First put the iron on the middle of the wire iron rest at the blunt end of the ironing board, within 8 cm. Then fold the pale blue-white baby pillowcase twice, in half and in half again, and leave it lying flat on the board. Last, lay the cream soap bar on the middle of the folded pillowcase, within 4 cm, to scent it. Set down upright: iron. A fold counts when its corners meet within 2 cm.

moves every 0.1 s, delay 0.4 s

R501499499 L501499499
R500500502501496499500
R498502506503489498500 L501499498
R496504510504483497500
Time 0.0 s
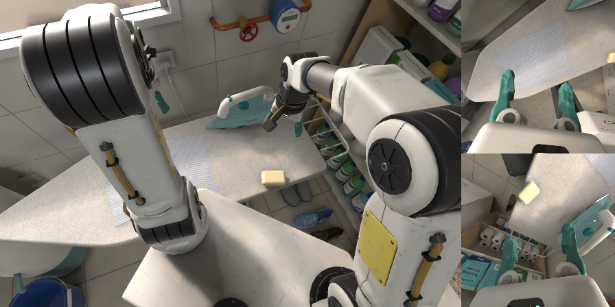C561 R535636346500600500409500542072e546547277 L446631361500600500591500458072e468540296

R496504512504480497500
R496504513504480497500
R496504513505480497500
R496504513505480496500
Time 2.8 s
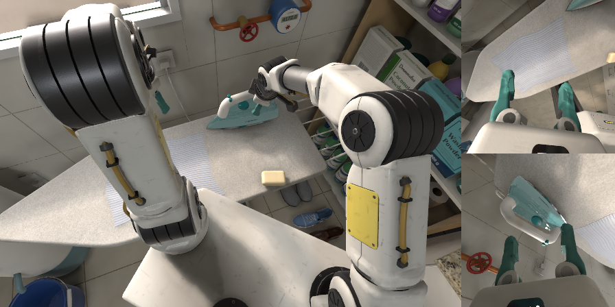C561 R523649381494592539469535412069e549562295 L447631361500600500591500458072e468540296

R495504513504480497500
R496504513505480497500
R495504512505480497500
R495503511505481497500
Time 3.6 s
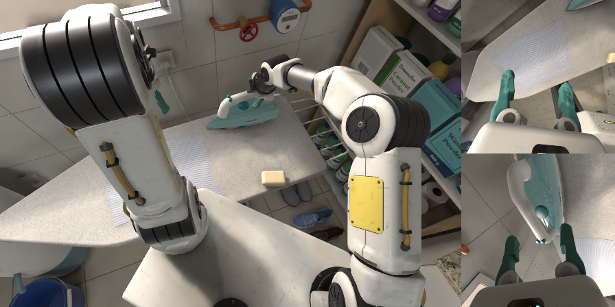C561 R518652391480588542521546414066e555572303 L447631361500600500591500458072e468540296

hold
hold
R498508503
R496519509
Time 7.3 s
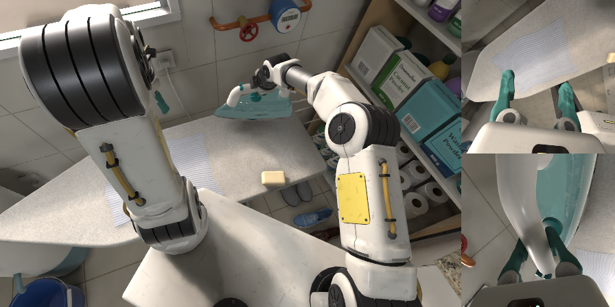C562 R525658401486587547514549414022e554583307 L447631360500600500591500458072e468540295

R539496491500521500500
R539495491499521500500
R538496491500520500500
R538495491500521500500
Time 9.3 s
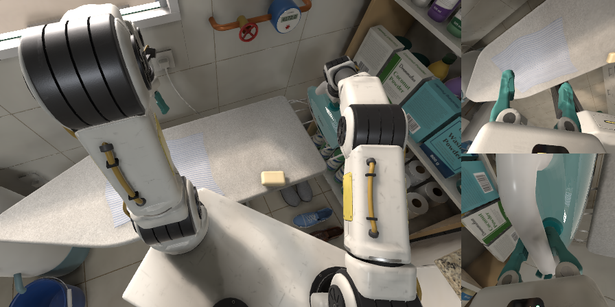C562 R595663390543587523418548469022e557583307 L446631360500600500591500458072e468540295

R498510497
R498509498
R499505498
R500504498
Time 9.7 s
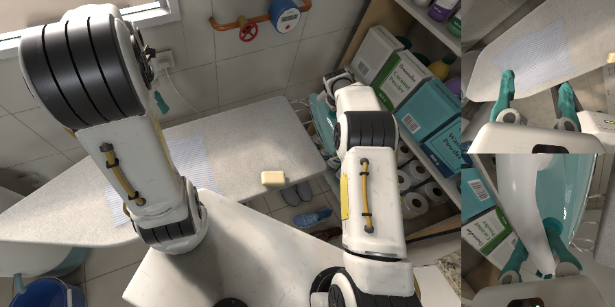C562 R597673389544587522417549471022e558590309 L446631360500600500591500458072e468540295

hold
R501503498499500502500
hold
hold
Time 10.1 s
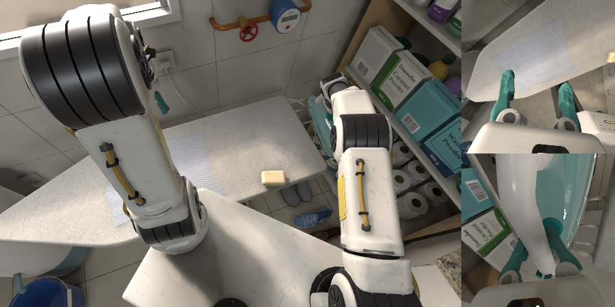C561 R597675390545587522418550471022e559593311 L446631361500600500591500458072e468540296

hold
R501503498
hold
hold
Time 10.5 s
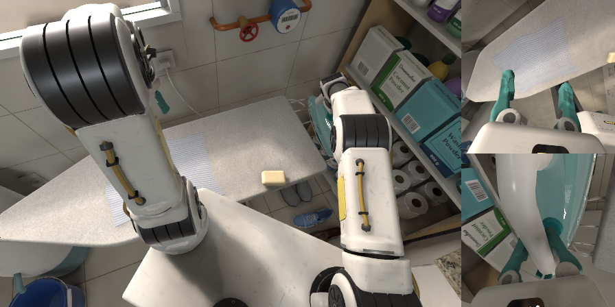C561 R597675390545587522418550471022e559593311 L447631361500600500591500458072e468540296

hold
hold
hold
hold
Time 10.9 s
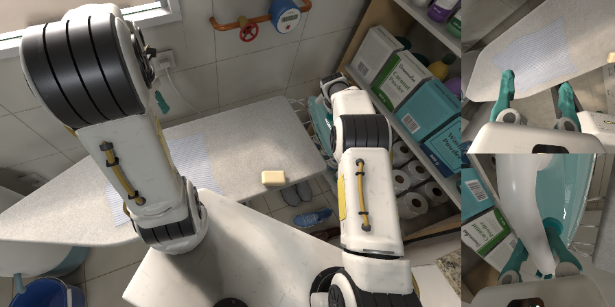C561 R597675390545587522418549471022e559593311 L447631361500600500591500458072e468540296

hold
hold
R502506498500500502540
hold
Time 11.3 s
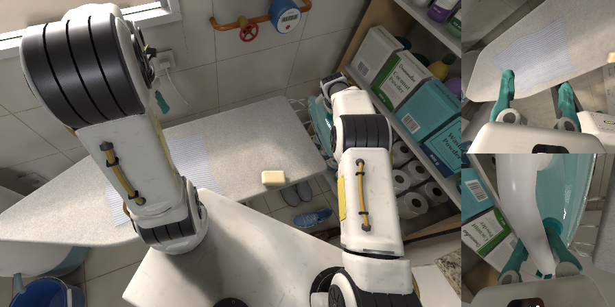C561 R597675390545587522418549471022e559593311 L447631361500600500591500458072e468540296

hold
hold
hold
hold
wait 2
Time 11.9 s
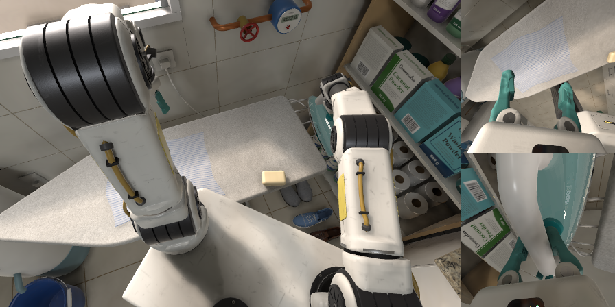C561 R597676390544587522418549471034e559594311 L447631361500600500591500458072e468540296

R497495497 L498502495500501500500
R492483495 L493511486500505500500
R485470491 L486521475500509500495
R478461487 L481527467500512500500
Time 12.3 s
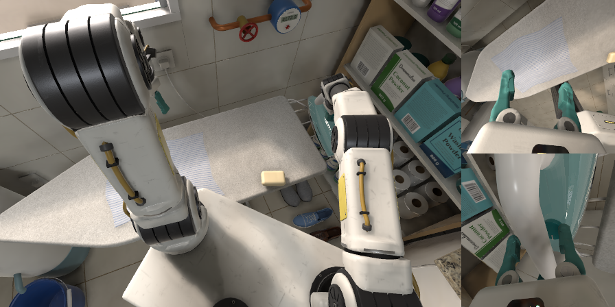C561 R597677390543587522417548471062e559594311 L446631361500600500591500458072e468540296

R473462483499498500500 L480529465500513500492
R466472480496492501500 L480529465501513500500
R461483476494486502500 L480530465500512501500
R457493474493482502500 L481529466500512501500
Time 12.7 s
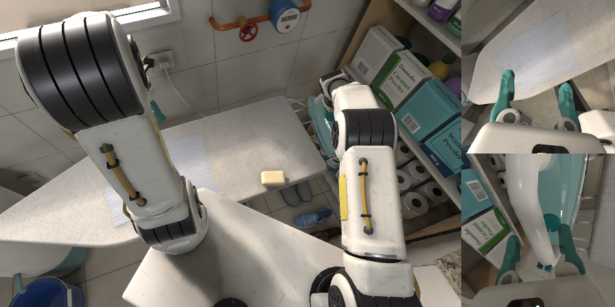C562 R593670388543587522417548471062e557588309 L443637355500600500587500451072e467540295

R455497472493480502500 L481529466500513501495
R452500470492480503500 L481529465500513500500
R452502470492480503500 L480529465500513500497
R453505470492480503500 L480529466500512501500
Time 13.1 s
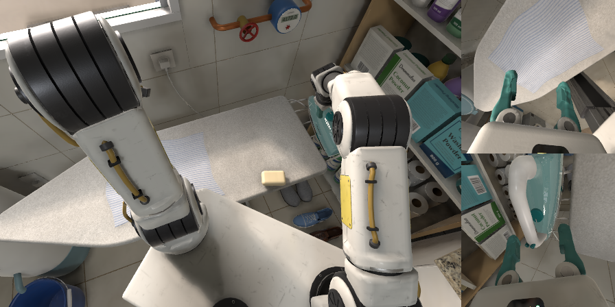C561 R581660381539589523421546459062e551574304 L435648343500600500578500437064e465540296

R452508470492480503497 L480530466500513501500
R453511470492480503500 L480530466500513501500
R453513470492480503495 L480530465500513501495
R453515470492480502500 L480530465501512501500
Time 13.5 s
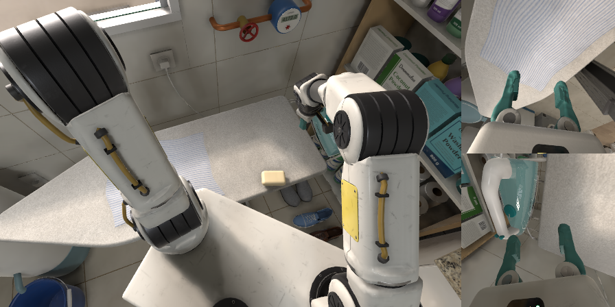C561 R563661371531592524433539437062e547564297 L428660330501600500566499425056e460542300

R453516470493480503500 L480529465501512500497
R452518470493480503500 L480529466500513500500
R453518469493480503496 L481529467500513501500
R453518469492480503500 L483527469500512501500
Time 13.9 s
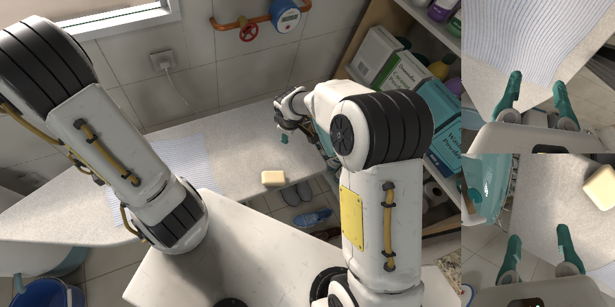C561 R546665360522595522451530418057e544560294 L420672318500600500552500415051e448546303

R454517470493480503500 L486521475500509501500
R454517471493480503500 L492511486
R454517471493480503497 L497503494500502501497
R455517471493480503500
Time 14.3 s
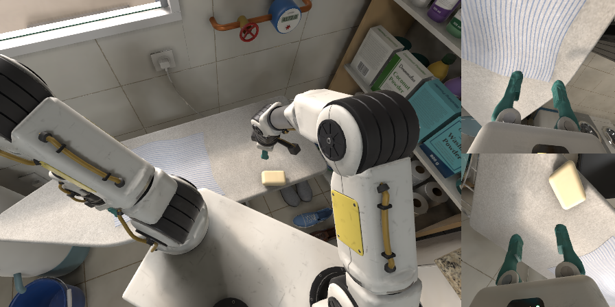C561 R528672349514597518473521406053e541561293 L413683305501600500538500407048e433554300

R456517471493480503500
R455517471493481503500 L501499500
R457516472493482503496
R460515474494483502500
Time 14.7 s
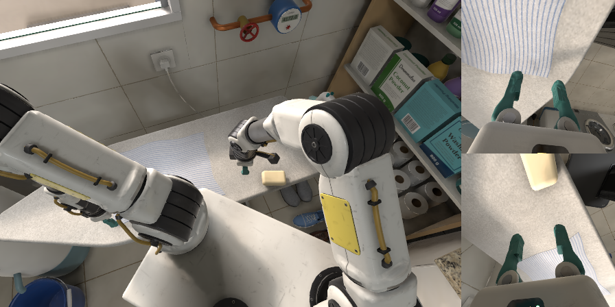C561 R510678339507599511498512401050e536564295 L410687301500600500531500405047e426559296

R470511480495487502500
R483506488497493502500
hold
hold
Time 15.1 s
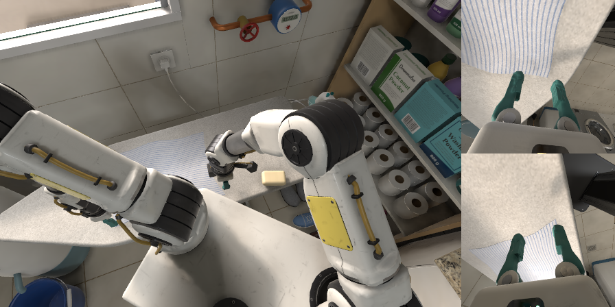C561 R493685328502600503523503403046e531570297 L410687301500600500531500405045e426559296

R502499500500500500500
hold
hold
hold
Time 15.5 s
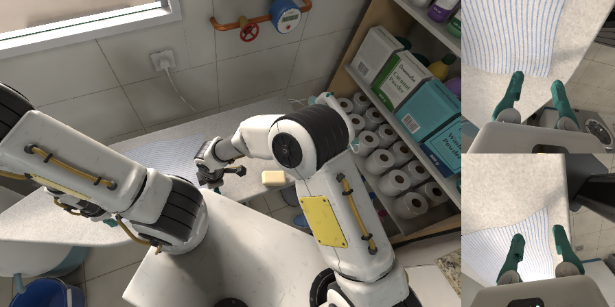C561 R487687324500600500532500405046e528574298 L410687301500600500531500405045e426559296

hold
hold
R502499499 L502498499
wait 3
R502510501501499500500 L502510501500499500500
R504520502 L504520502
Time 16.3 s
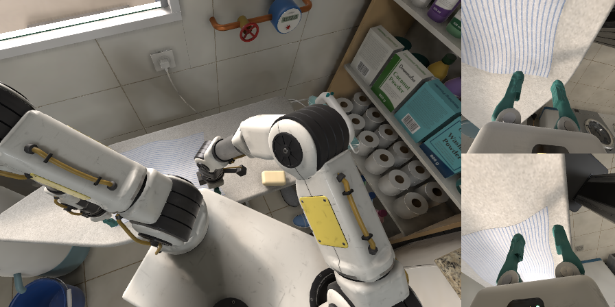C561 R487687324500600500532500405046e528573298 L410687301500600500532500405045e426559296

R505524502500499500500 L504524502500498500500
R503518502 L503518502500499500500
R502514501 L502514501
R501512499 L502512499
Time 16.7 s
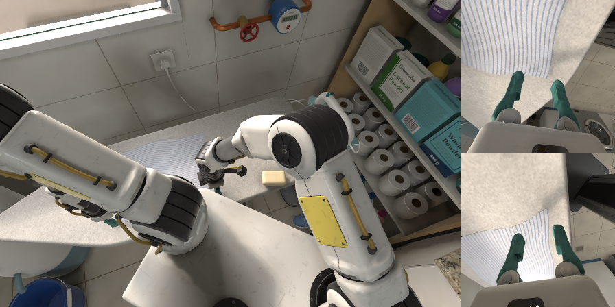C561 R488689325500600500532500405046e528574299 L410689301500600500532500405045e425559296

R501508499 L501508499
hold
hold
hold
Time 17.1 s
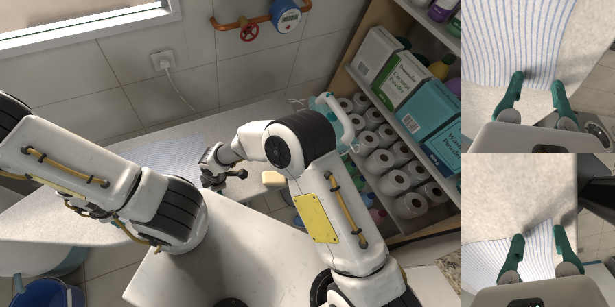C561 R489697325500600500533500406046e527580301 L412697301500600500533500406045e420566298

hold
R501502499499499500490 L500502500499500500490
R500502500499499500490 L499502501499500500490
R500502502499500500490 L499502503499500500490
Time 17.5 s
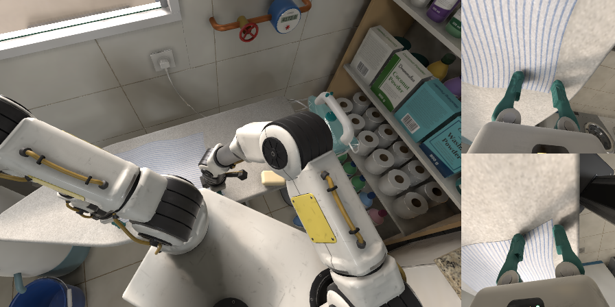C561 R488698326500600501533501406046e525581301 L411698302500600501533501406045e418568299

R499502504 L498502505
R498502505499500499490 L498502506
R499502505499500499490 L498502506499500499490
R498502507499500500490 L498502507500500499490
R498503508499500500490 L498502507499500499490
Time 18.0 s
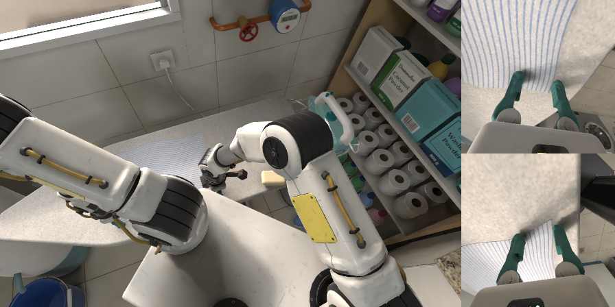C561 R488697326499600501533501406043e525581302 L411697302499600501533501406045e418568299

R498503508 L498503507500500500490
R499503507500500500500 L499502506499500500493
R499503505500500500490 L499502505500499500494
R501503502500500500490 L500501503
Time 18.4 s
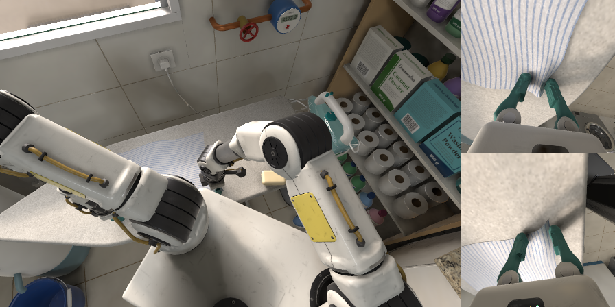C561 R487697328500600500533500406035e526582302 L410698305500600501533500406023e419568301

R501503502499500500490 L500501502500500500495
R501503501499500500490
R501502499499500500493
R501502499500500500493
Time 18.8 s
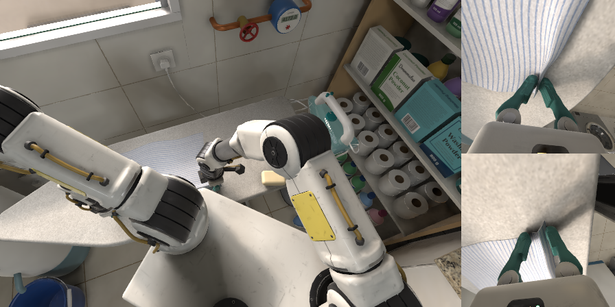C561 R486697330500600500533501406025e526583303 L409698307500600500533500406003e419568302

R501502499500500499493
R502501499500500499495
hold
hold
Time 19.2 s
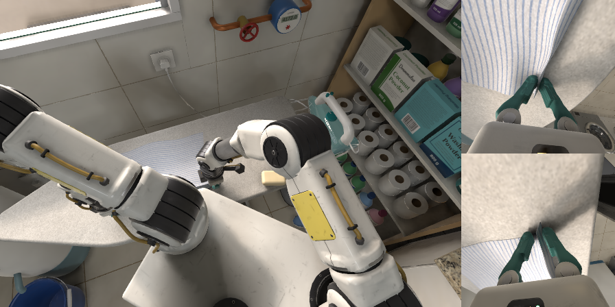C561 R486698331500600500533500406014e526584303 L409698307500600500533500406002e419569303

hold
R500488504 L499488503
R498475508501500501500 L498474508
R496464514502500501500 L495463513
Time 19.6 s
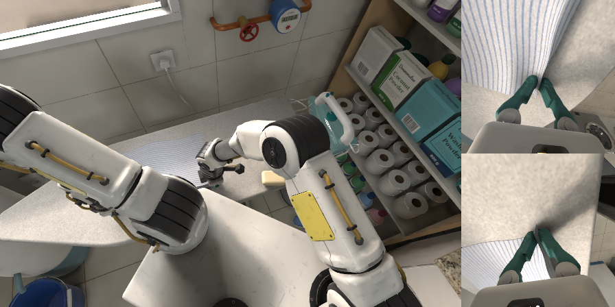C561 R486698331500600501533501406002e526584303 L409698307500600500533500406002e420568303

R495463517503500501500 L495463517
R491465523503500501500 L491466523
R489471528504500502500 L489472529
R487480533505500502500 L486479535
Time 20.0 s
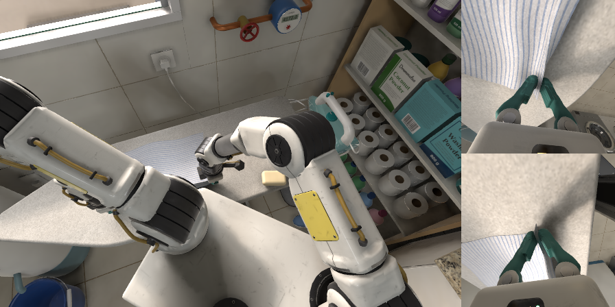C561 R486692332500600501533501406002e527582302 L409692309500600500533500406002e423565302

R487488536506500502500 L486487538e510502519
R486498537506500502500 L486497538e502510522
R486507537507500503500 L486507538
R487517534506500502500 L487516535
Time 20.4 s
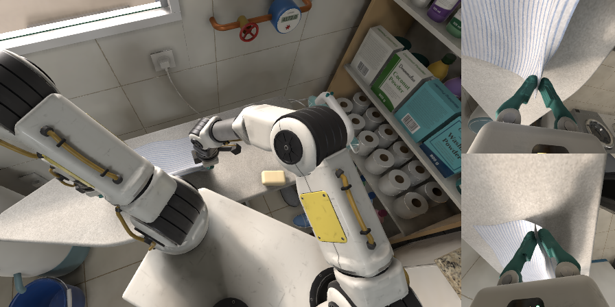C561 R482680342498600505533506406002e529577301 L405680318500600500533500406002e431556304

R489525530505500502500 L488524531
R492528522 L491526523
R495527515503500501500 L494525515
R497524509 L497523509
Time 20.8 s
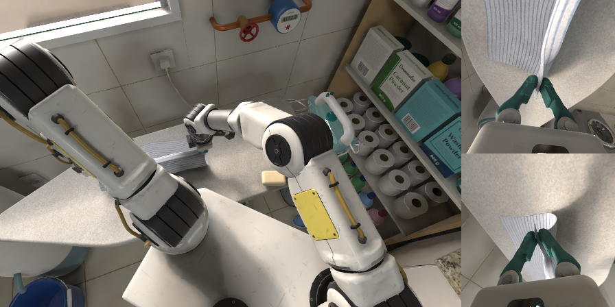C561 R477680356495599513533513406002e527584303 L399680332500600500533500406002e433559311

R498521505502500500540 L498520506501500501540
R499514502501500500540 L499513503500500501540
R500506500501500500540 L499505501500500500540
R500503498500499500540 L500500500500500500540
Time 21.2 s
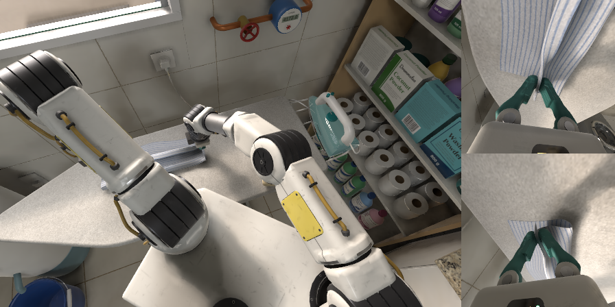C562 R474690364494599515532516407002e524599304 L396690340500600500533500406002e429569318

R500502497500499500540 L500499499500500500529
R500500498500500500531
hold
R501499498
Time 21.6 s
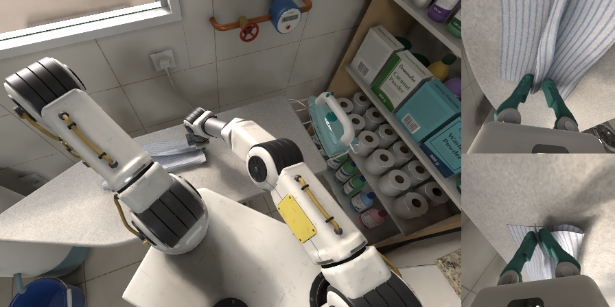C561 R473695365494598517532517407005e522606304 L396695342500600500533500406027e427574321

hold
hold
hold
hold
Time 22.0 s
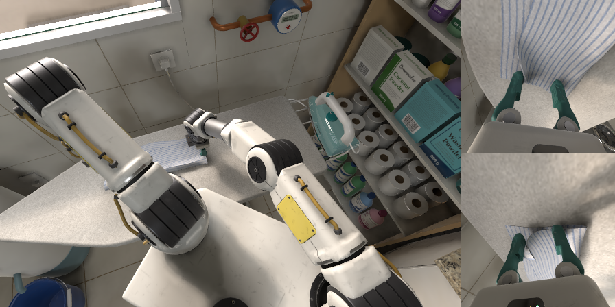C561 R473695365495599516533517407044e522606304 L396695342500600500533500406044e427574321

hold
hold
hold
R500498498
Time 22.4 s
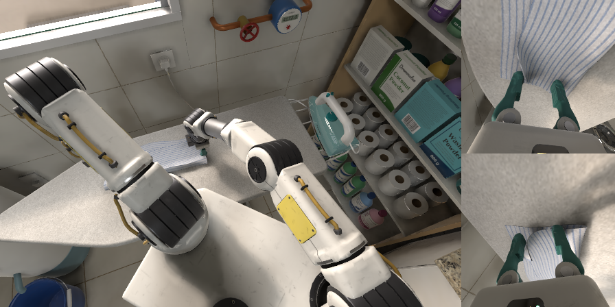C561 R473695365494599516533517407044e522606304 L396695342500600500533500406044e427574321

hold
hold
hold
R500489499 L501489500
R500478500501500501500 L500478501
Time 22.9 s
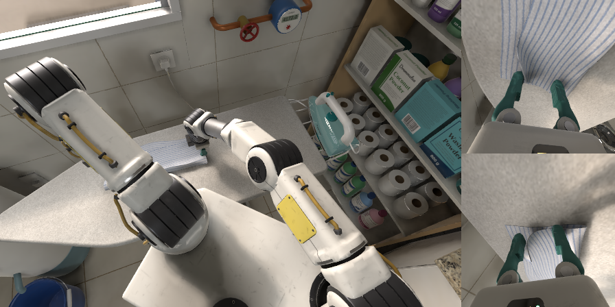C561 R473695365494599516533517407044e522606304 L396695342500600500533500406044e427574321

R499467502 L499467502
R500465502 L499465502
R500468502 L499468502
R500473502501500501500 L499474502
R500484501 L500485501
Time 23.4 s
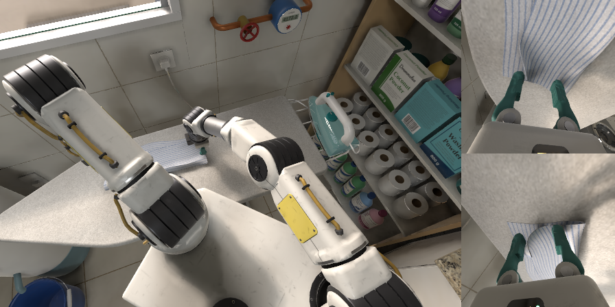C562 R473691365494598517532518407044e522603304 L396692343500600500533500406044e429571320

hold
L501498499
hold
hold
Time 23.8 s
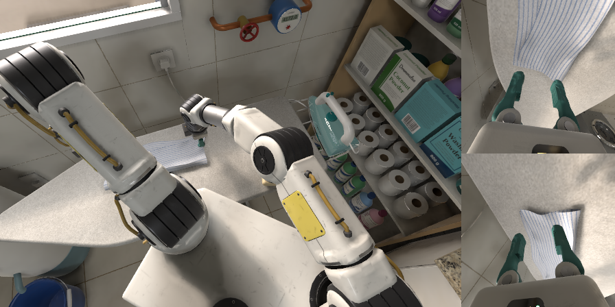C561 R472680367493598518532519407044e524595304 L395680344500600500533500406044e433564317

hold
hold
L500499498
hold
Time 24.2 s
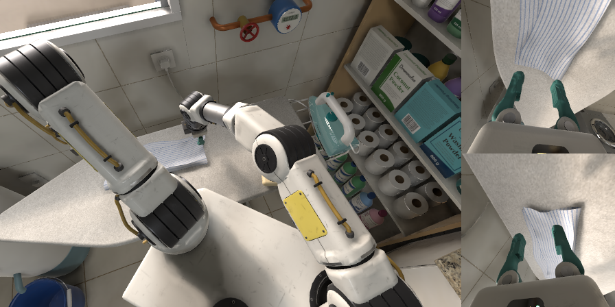C561 R472678367493598518532519407044e524594304 L395678344500600500533500406044e434563317

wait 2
R514494495 L501499499501492500500
R529489491 L501500499500485500500
R545483487 L502501499500480500500
R551480485 L502501499500479500503
R555479485 L501501499500479500503
